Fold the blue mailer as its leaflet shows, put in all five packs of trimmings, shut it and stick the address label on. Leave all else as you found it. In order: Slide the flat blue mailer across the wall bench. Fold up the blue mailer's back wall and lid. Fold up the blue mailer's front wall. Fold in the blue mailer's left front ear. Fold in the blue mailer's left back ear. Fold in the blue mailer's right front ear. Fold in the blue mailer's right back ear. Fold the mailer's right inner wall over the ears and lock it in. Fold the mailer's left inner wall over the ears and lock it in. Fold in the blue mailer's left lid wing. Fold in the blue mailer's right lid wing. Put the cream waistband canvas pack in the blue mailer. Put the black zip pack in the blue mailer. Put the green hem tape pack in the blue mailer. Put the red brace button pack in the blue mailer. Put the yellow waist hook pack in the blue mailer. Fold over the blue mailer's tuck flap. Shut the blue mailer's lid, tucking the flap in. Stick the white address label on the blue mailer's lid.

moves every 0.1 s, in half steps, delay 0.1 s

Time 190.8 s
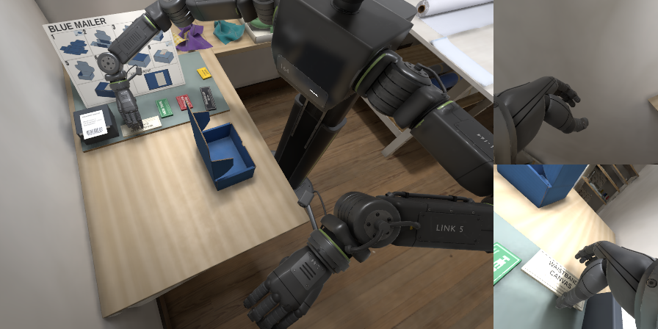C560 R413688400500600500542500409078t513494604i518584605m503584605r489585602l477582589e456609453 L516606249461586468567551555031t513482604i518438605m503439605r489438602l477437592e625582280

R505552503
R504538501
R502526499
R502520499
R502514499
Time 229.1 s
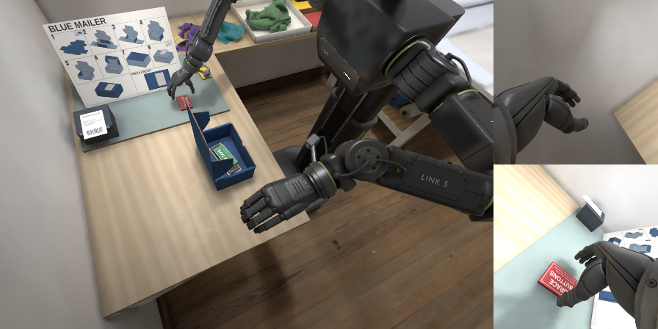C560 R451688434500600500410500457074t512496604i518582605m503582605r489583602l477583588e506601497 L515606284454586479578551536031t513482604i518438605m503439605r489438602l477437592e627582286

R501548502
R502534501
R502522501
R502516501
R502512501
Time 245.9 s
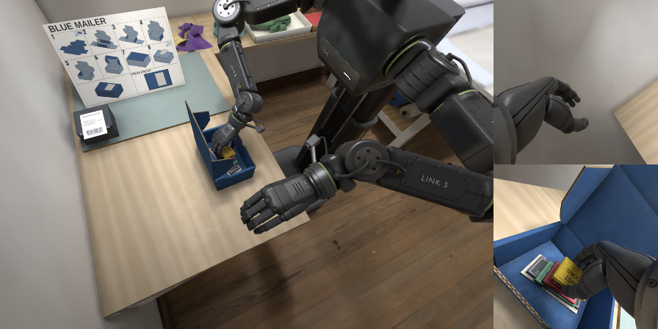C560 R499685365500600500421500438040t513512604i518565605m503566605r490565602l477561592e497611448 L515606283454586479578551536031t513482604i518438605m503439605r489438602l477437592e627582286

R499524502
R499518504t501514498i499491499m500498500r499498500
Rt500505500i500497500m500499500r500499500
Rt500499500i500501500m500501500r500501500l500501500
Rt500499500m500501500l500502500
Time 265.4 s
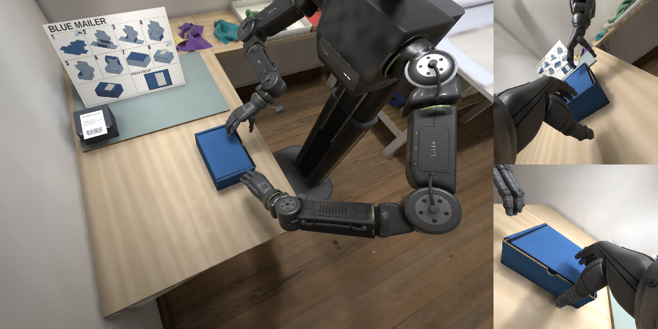C560 R510676383486596475412476458074t513496605i518584606m503581605r490584602l476585588e520641478 L525679329481594528553534422066t512500605i518421605m504422606r490421602l477420590e608610288

R370478514494518537500t500503501i500499500m500498500r500494500l501494503e481476506 L537456435498434492500
R367482517495520539500t500503500i500497500m500497500r500497500l500497502e484482503 L535456435497434490500
R374482517495520539500i500496500m500496500r500496500l500496502 L535458442498438492500
R391486518496518537500t500506499m500495500r500496500l500496502 L531462451498446494500
R406488515495514533500t500501499i500497499 L527466458498454494500e537448499
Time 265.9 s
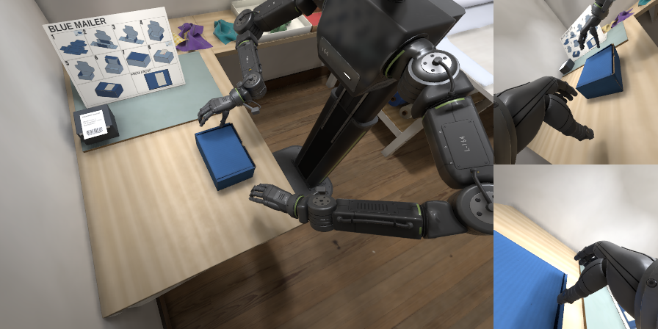C560 R483671386459588476416454471067t513500605i518580606m503578606r490579602l477580590e516636479 L532670314477596516585527454066t512500605i518421605m504422606r490421602l477420590e624597286

R415490515497514530500t500502500i500497500m500495500r499496500l500496501 L526468463500456494500
R409490517495516533500t500503500i500496500r499496500l500496501 L528466460500454494500
R399490518496518535500i500495500m500496500r500496500l500496500 L530464453498448494500
R387492519495518539500m500496500r500495500l500496500e488502468 L531460445496440493500
R379492520494520542500t500504500i500496500m500496500r500495500l500496500e487502456 L531458436496434493500
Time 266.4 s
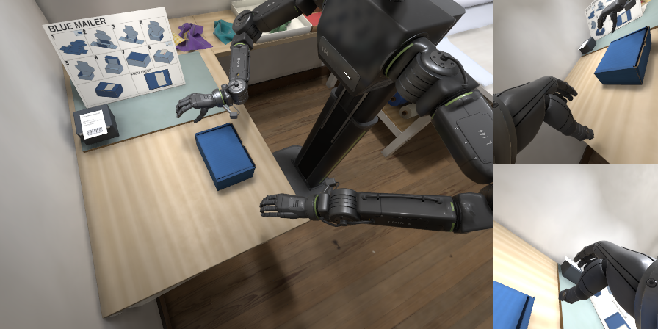C560 R461668389438576480427435481056t513504605i518574606m503571606r489572602l477573592e515636477 L538663305478597507596523485066t512500605i518421605m504422606r490421602l477420590e635591287

R373490521494520543500i500495500m500496500r500495500l500496500e485502444 L531454435496432493500
R373488521494520543500t500503500i500495500e486502433 L529454435496434493500
R405488518496516535500t500503500i500495500 L524464453496450495500
R449492511t500503500 L515480473
Rt500504500 L508490491498488499500
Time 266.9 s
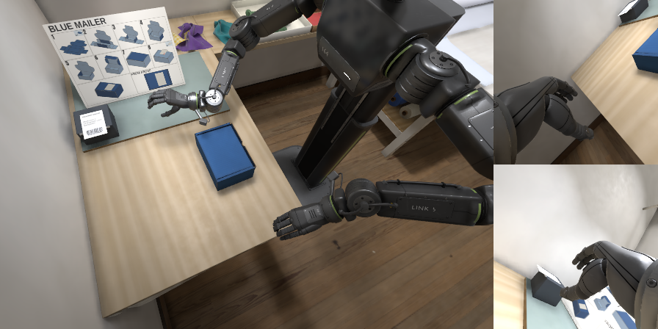C560 R435666393416553488447415493045t513509605i518567605m503566606r489566602l477568592e512636466 L544655291483598496594518529066t512500605i518421605m504422606r490421602l477420590e644590290

Rt500501500i500499500m500499500 L504496499
Rt500506499i500496499m500497499
Rt500501500i500499500m500499500
Rt500501500i500501500 B502500500
Rm500501500 B510500500
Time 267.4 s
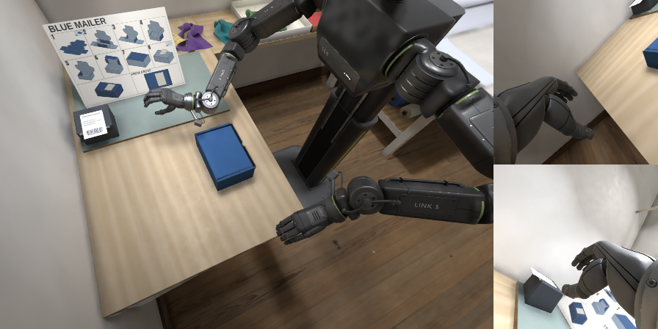C560 R433665394414550489450414494037t513514604i518563605m503564605r489566602l477568592e512637464 L545654290483598494592518534066t512500605i518421605m504422606r490421602l477420590e645590291

B521500500
B533499499
B542499499
B547499499
B549499499
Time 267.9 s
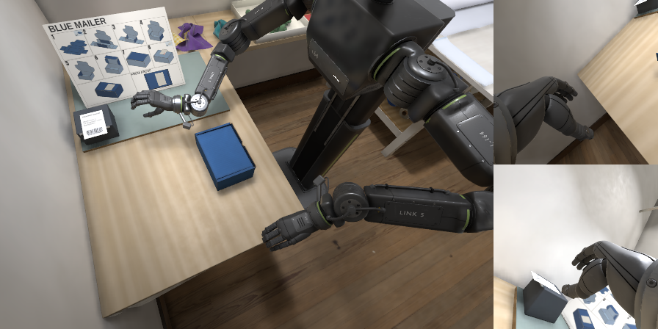C560 R421665388414550489450413494039t513513605i518565605m503565605r489566602l477568592e499637459 L533654285483598494593518533066t512500605i518421605m504422606r490421602l477420590e632590285

B547499499
B541499499
B532499499
B521500500
hold
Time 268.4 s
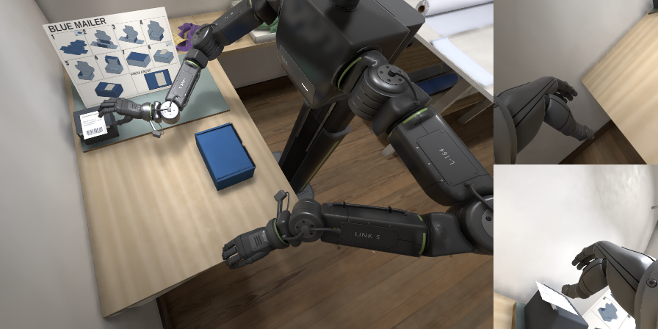C560 R398666379414550490450414494039t513513605i518565605m503565605r489566602l477568592e478637450 L510654275484598494593517533066t512500605i518421605m504422606r490421602l477420590e611590276

hold
hold
hold
hold
hold
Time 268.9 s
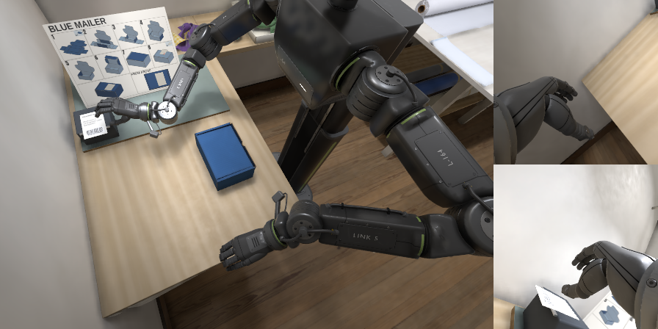C560 R398665379414550490450413494039t513513605i518565605m503565605r489566602l477568592e476637449 L510653275483598494593518533066t512500605i518421605m504422606r490421602l477420590e609590275

hold
hold
hold
hold
hold
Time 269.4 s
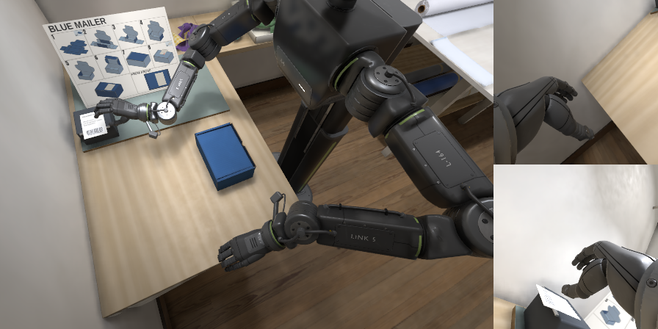C560 R397665379414550490450413494039t513513605i518565605m503565605r489566602l477568592e476637449 L509654274483598494593518533066t512500605i518421605m504422606r490421602l477420590e609590275

R499528504
R499556504
R499578504
R499580502
R487562500
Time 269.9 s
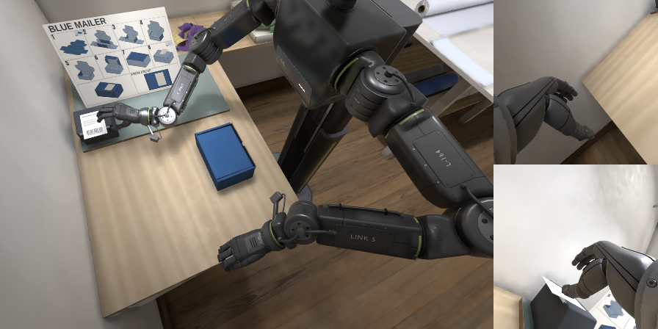C560 R397673379414550490450413494039t513513605i518565605m503565605r489566602l477568592e478639446 L509654274484598494593518533066t512500605i518421605m504422606r490421602l477420590e608590275

R472540498
R462520497
R459512496
R470506498
R484502501
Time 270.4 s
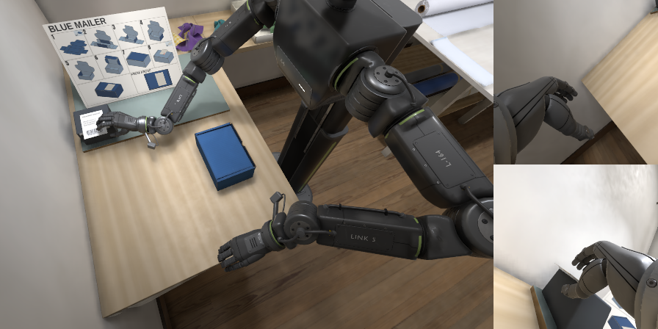C560 R391682378414550490450413494039t513513605i518565605m503565605r489566602l477568592e479640434 L509654274484598494593518533066t512500605i518421605m504422606r490421602l477420590e608590275

hold
Rt500503500i500497500m500497500r500497500l500496500
Rt500505500i500495500m500495500r500495500l500494500
Rt500505500m500495500r500495500l500494500
Rt500505500i500495500m500495500r500494500l500494500
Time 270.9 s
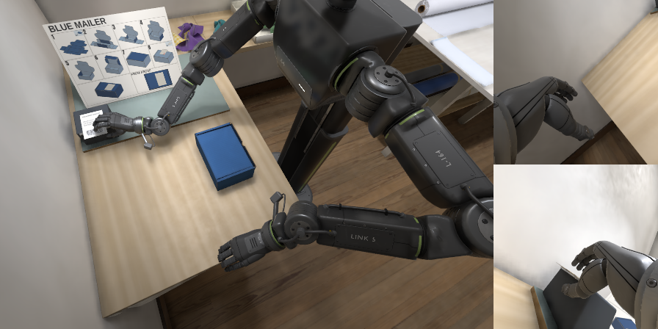C560 R388682378414550490450414494035t513515605i518563605m503563605r489564602l477564592e479639431 L509654274484598494593518533066t512500605i518421605m504422606r490421602l477420590e609590275

Rt500505500i500495500m500495500r500494500l500494500
Rt500505500i500495500m500495500r500494500l500495500
Rt500505500i500495500m500495500r500494500l500495500
Rt500505500i500495500m500495500r500494500l500495500
Rt500505500i500495500m500495500r500494500l500495500
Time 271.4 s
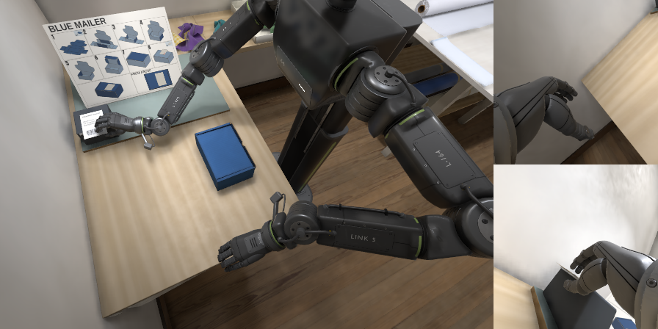C560 R388682378414550490450414494020t513523605i518555605m504555605r489555603l476556592e479639431 L509654274484598494593518533066t512500605i518421605m504422606r490421602l477420590e609590275

Rt500505500i500495500m500495500r500494500l500495500
Rt500505500i500495500m500495500r500494500l501495500
Rt500506500i500495500m500495500r500494500l501495500
Rt500506500i500494500m500500499r500499499l500495500
Rt500506500i500499500l500496500
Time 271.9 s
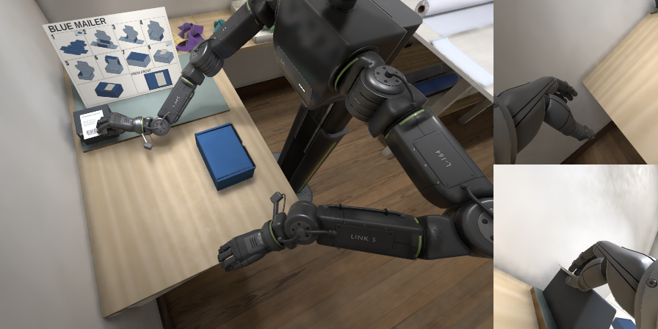C560 R388682378414550490450413494006t513530605i518548606m503548606r489547603l477548592e479639431 L509654274483598494593518533066t512500605i518421605m504422606r490421602l477420590e608590275

Rt500504499i500497499m500498499r500497499l500496500
R501500502t500507497i500495497m500496499r500498499
Rt501507496i499493497m500495499r501497499
Rt501509497i499492498m500495499r501496498l500499500
Rt501508497i499493498
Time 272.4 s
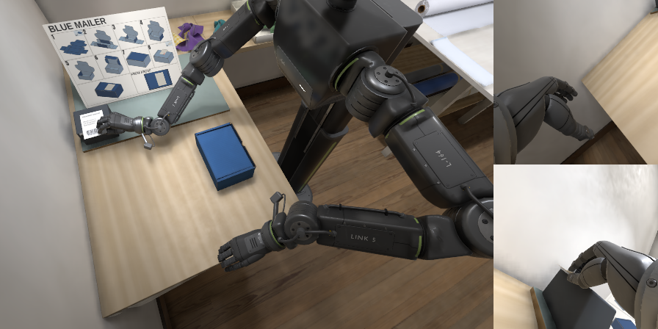C560 R388682378414550490450413494000t513535604i518546605m503548605r489547602l477543592e479639431 L509654274484598494593518533066t512500605i518421605m504422606r490421602l477420590e608590274

Rt501509497i500493497m500495498
R503502503i500493497
hold
Rm501495498
hold
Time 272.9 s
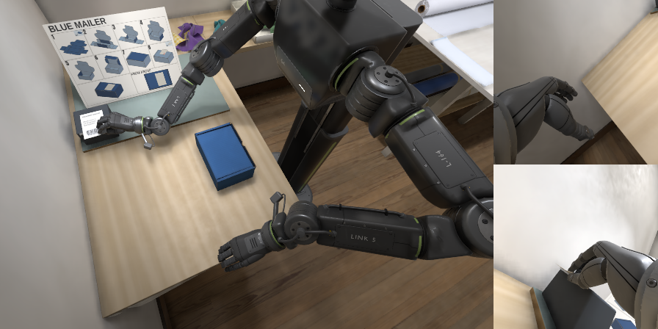C560 R389682378414550490451413494000t513536604i518546605m503547605r489547602l477542592e479639432 L509654274484598494593518533066t512500605i518421605m504422606r490421602l477420590e608590275

hold
R507490496499500502500
R511478488498500507500
R514468483499500511500
R517460480498500513500
R516446483497500518500t503509497r500499500
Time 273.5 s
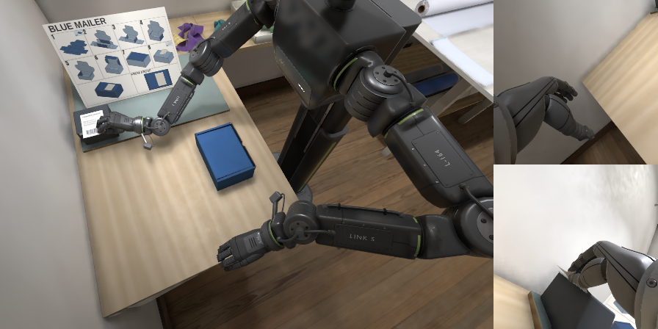C560 R389680376412547490453412494000t512535604i518544605m504545605r490545601l477542592e479639432 L509654275484598494593517533066t512500605i518421605m504422606r490421602l477420590e608590275

R512432486497500524500
R509420489497500526500
R509416489497500524500e482482516
R507414489497500518500e479478521
R506418492498500513500
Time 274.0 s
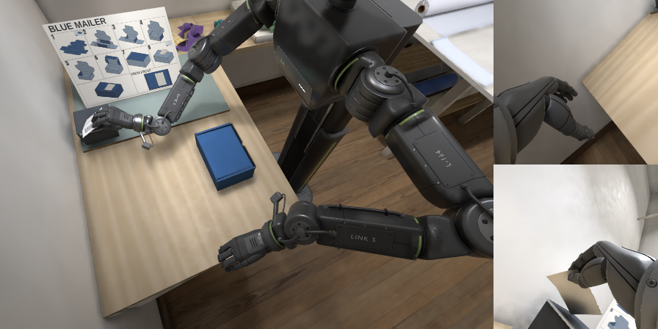C560 R392665372406533489467406496000t512535604i518545605m504545605r490544602l477542592e477638435 L509654274484598494593518533066t512500605i518421605m504422606r490421602l477420590e608590275

R505440494
R502468499
Rm500496498
hold
hold
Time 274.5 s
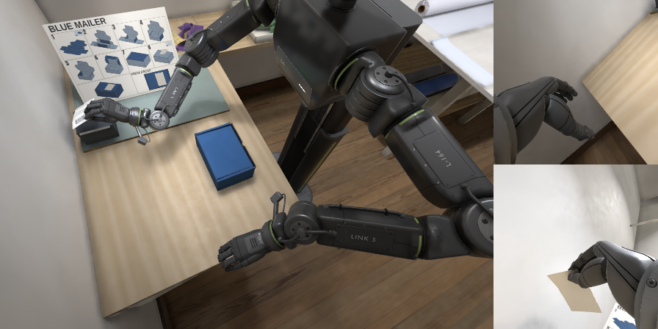C560 R392654371405528489472404497000t512535604i518545605m504545605r490544602l477542592e475635438 L509654274484598494593518533066t512500605i518421605m504422606r490421602l477420590e609590275

hold
L496502549499518496500t500501500i500501500r500502500l500502501
L490506593497538490500t500496500i500504500m500501499r500504500l500504502
L485508625496552487500t500499500i500503500m500502500r500502500l500502501
L484508636495556485500t500497500i500505500m500505500r500504500l500504501
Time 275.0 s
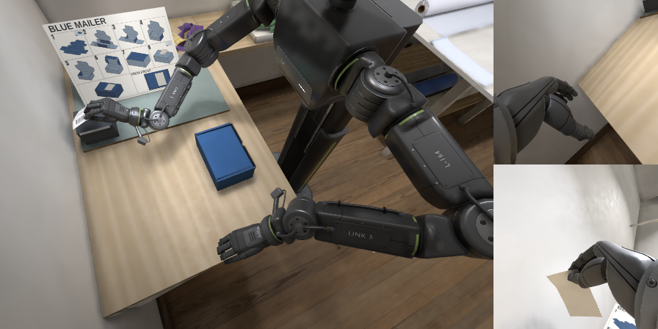C560 R392654371405528489472404497000t512535604i518545605m504544604r490544602l477542592e474635438 L508654280485599495596516525065t512500605i518423605m504422605r490423602l477422591e607590274

L485506638497558484500t500497499m500505500
Rt504509497 L485506638497560484500t500497500i500505500m500505500r500505500l500505501
L485508640497560484500t500496500m500504500l500503500e402504479
L485508640498558486500t500495500i500504500m500505500r500505500l500504500e387500484
L485508640498558486500r500503500
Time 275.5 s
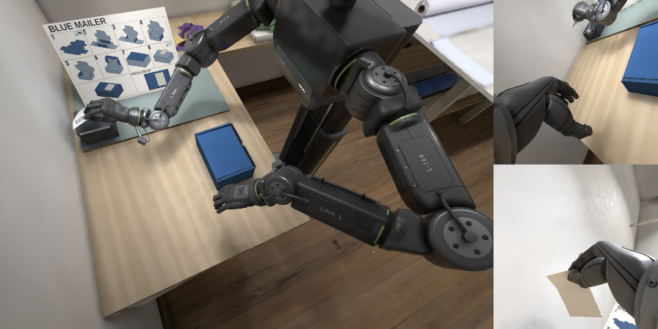C560 R392654371405528489472404497000t513535604i518545605m504544604r490544602l477542592e475635438 L505656309494600496598505483053t513495605i518429605m504429605r490429602l477428592e592591270

L485510638497558484500t500496500i500504500m499504500r500504500l500503500
L485512638497558484500t500496500
L485512638497558484500t500497500m500501500r500504500l500504500e342498524
L483510639498558486500t500493500i500504500m500502500e339494540
L483506632498556486500t500496500i500503500m500503500
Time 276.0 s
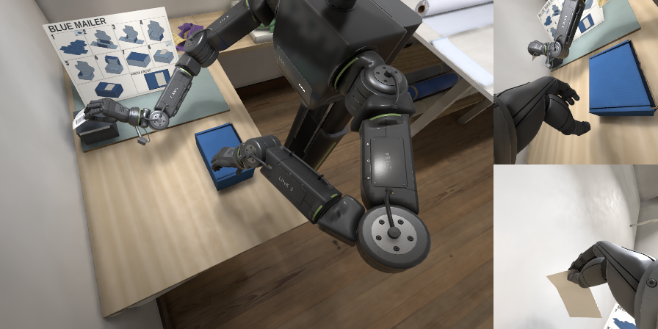C560 R392654371405528489472404497000t513535604i518545605m504544604r490544602l477542592e475635438 L502659337504600494583493444042t513489605i518434605m503434605r490434602l477432592e563591270

L489504595497540490500m500502500r500501500
Lt500493499i500504500m500504500
Lt500499500i499500500m500501500
L503498503t500501500i500499500
Lm500499500
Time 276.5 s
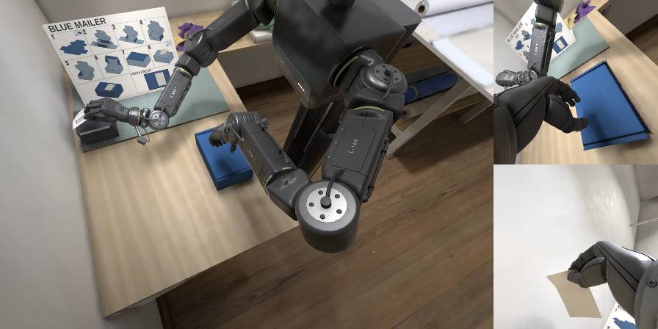C560 R392654371405528489472404497000t513535604i518545605m504544604r490544602l477542592e475635438 L500660355508599490565487425031t513481604i518439605m503438605r490436602l477434592e543590278

Lm500499500
R526500505500490500500
R570502512502470499500
R612504519503454497500
R636504522505444496500
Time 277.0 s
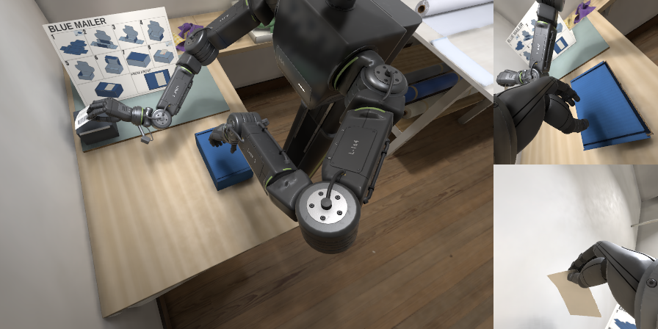C560 R396654371405528484472404495000t513535604i518545605m504544604r490544602l477542592e475635443 L500660355508599491565488425035t513484604i518437605m503437605r490436602l477434592e543590278

R645502524505440496500e509474627
R646502521505438496500
R644504522505438496500
R644508520505438496500
R642508520505438496500
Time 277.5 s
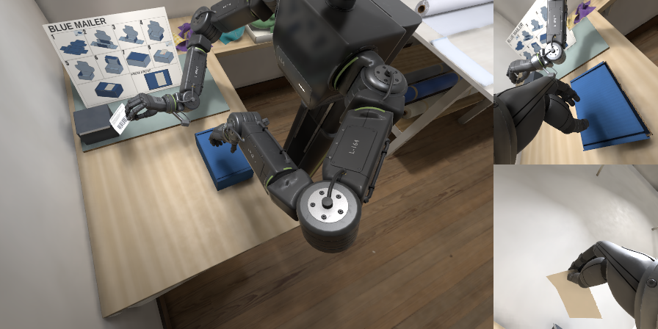C560 R425655374421532448475405479000t513535604i518545605m504544604r490544602l477542592e478631469 L500660355508599491565488425035t513484604i518437605m503437605r490436602l477434592e543590278

R642508520505436496500e511458566
R640506521505436496500e508456556
R639504519505436494500
R639504519507438494500
R639506519507438494500
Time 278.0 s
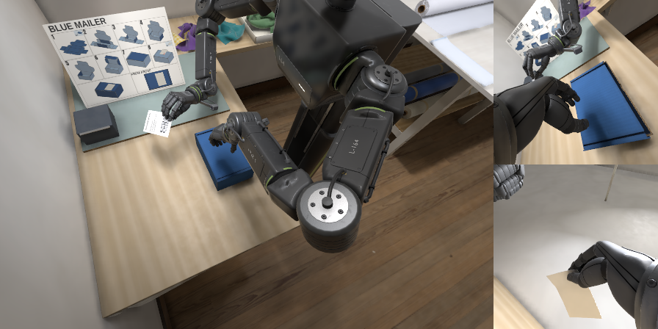C560 R456657377451537421484407466000t514535604i518545605m504544604r490544602l477542592e481623483 L500660355508599490565488425035t513484604i518437605m503437605r490436602l477434592e543590278

R639506519505438496500
R639506519505436496500
R641506516505436494500
R642504514507436494500t502509497i499495499m500496498l500499500
R618504511505448496500
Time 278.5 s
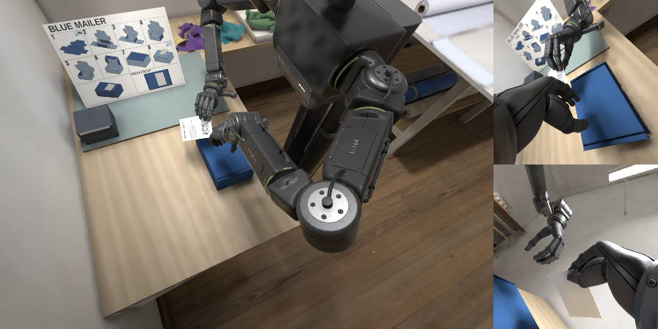C560 R486658380490542410498409458000t514535604i518545605m504544604r490544602l477542592e482617488 L500660355508599490565487425035t513484604i518437605m503437605r490436602l477434592e543590278

R575502507503466497500
R535500504t502510496i500494497m500496498
hold
hold
hold
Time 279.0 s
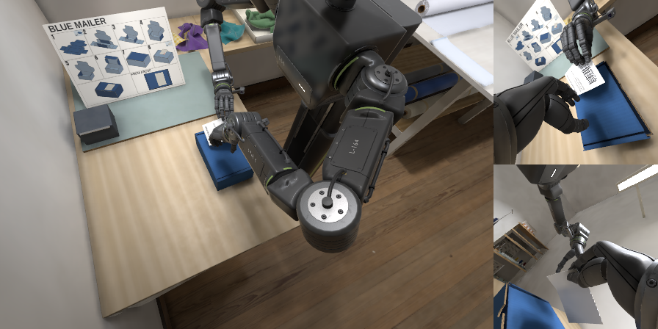C560 R501659382512544411506410457000t514535604i518545605m503543604r490544602l477541592e481616488 L500660355508599490565487425035t513484604i518437605m503437605r490436602l477434592e543590278

hold
hold
R504500499
R505500496t501509497i499494498
hold
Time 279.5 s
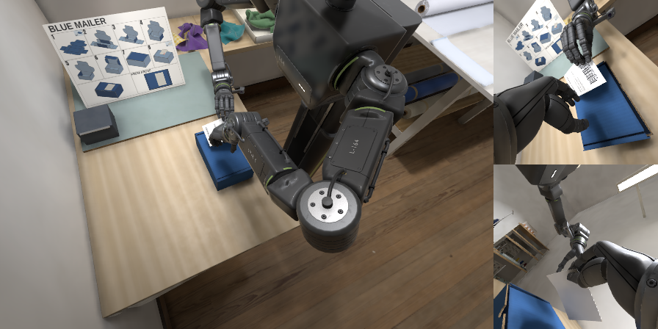C560 R501659382512544411506410457000t514535604i518545605m503543604r490544602l477541592e481616487 L500660355508599490565487425035t513484604i518437605m503437605r490436602l477434592e543590278

R504498499
hold
hold
R506512479 L501508498
R511524459 L501518496
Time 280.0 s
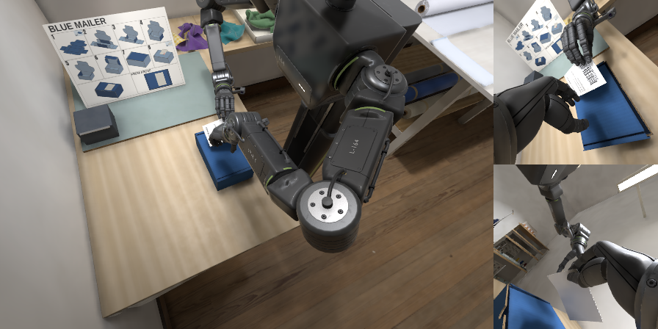C560 R502659381512544411506410457000t514535604i518545605m503543604r490544602l477541592e481616487 L500660355508599490565488425035t513484604i518437605m503437605r490436602l477434592e543590278

R513536454 L501526498
R510544464 L500530500
R505554490t500510497 L499530502
R502562512 L499530504
R499568525 L499530504
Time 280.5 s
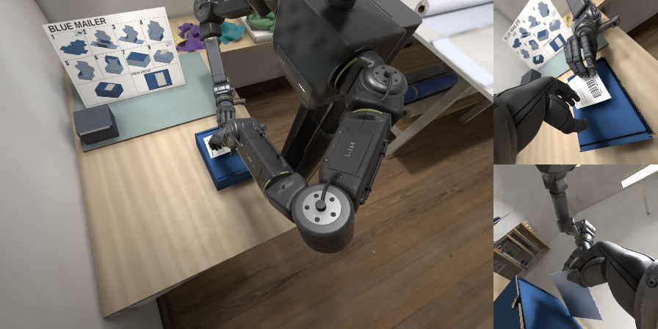C560 R503668375513543411506410457000t513535604i518545605m503543604r490544602l477541592e479624480 L500666355508599490565487425035t513484604i518437605m503437605r490436602l477434592e542594278

R498566528 L499526504
R499548519 L501518502
R501526510
hold
hold
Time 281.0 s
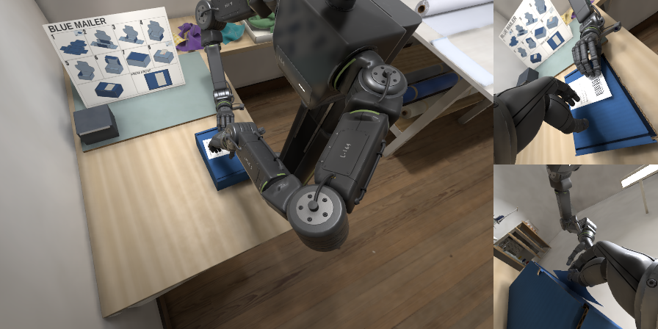C560 R503678379513543411506410457000t513536605i518545605m503543604r490544602l477541592e481628477 L499670355508599490565487425035t513484604i518437605m503437605r490436602l477434592e542597279

L502500501
hold
hold
R500496500 L495512510
L487522519
R501496502 L480532525
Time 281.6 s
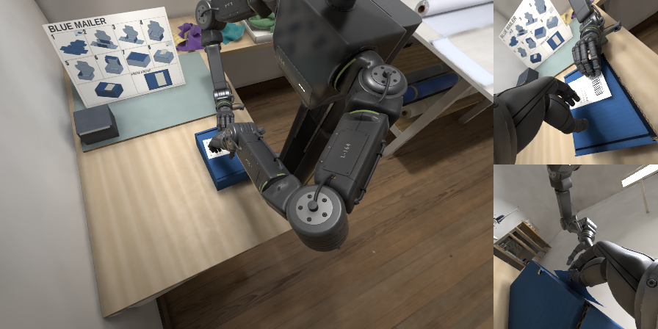C560 R503678379512544411506410457000t513536605i518545605m503543604r490544602l477541592e481628477 L499671356508599490565487425035t513484604i518437605m503437605r490436602l477434592e541598279

R499496502 L478534525
L487538519
L495540510
L501534504e494518508
L502526499
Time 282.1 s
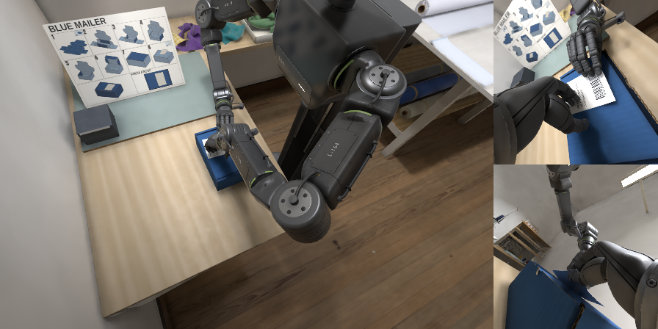C560 R502678379512544411506410457000t513536605i518545605m503543604r490544602l477541592e480627478 L495678360508599490565487425035t513484604i518437605m503437605r490436602l477434592e536603284

L502520499
L502518499
L501518498500500500500
Li499499501
Lm500496501
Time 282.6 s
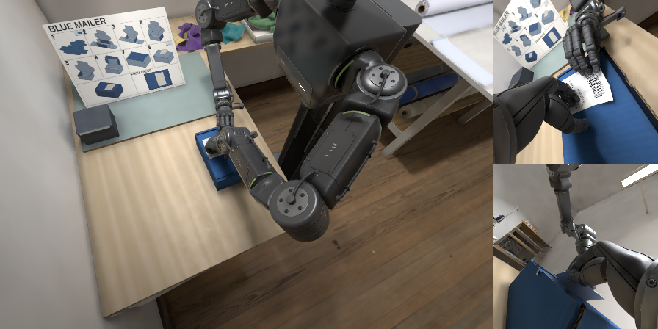C560 R502678379512544411506410457000t513535605i518545605m503543604r490544602l477541592e480628477 L495681360507599492565489425033t513484604i518438604m503439604r490436602l477434592e536605284

hold
Li499497502m500495502
Lm500495502
Rt500505498i500497499m500498499 Li500496502m501494502
Rt500501500i500501500m500499500 Li500495501
